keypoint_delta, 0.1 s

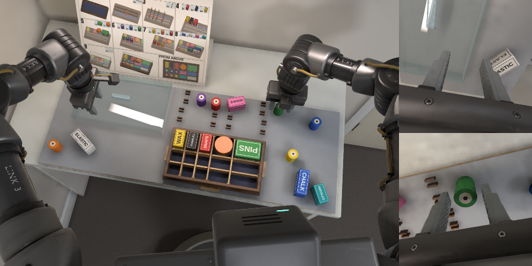R 242 1063 490, 0 100 0, 99 0 -17, 45. L -317 981 468, 0 100 0, -17 0 -99, 44. Base. Camera 1113, -1 93 36, 100 1 0

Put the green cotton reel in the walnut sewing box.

R500500499504500500496500501 L500500500 B500500500
